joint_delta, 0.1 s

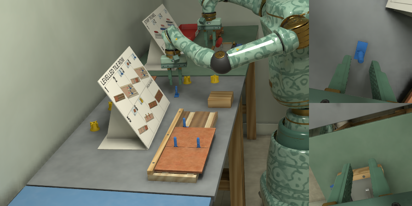R joints 119 59 -94 130 -114 113 -41, 399 -232 147, 0 0 -100, 97 -26 0, 26. L joints 86 9 -63 71 115 -134 8, 587 49 67, 0 0 -100, 99 -12 0, 30. Torso joints 229. Base. Camera 602 2054 799, 4 -92 -38, -99 0 -10

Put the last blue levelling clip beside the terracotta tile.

R500500500500500500500500 L470492506490451526465500
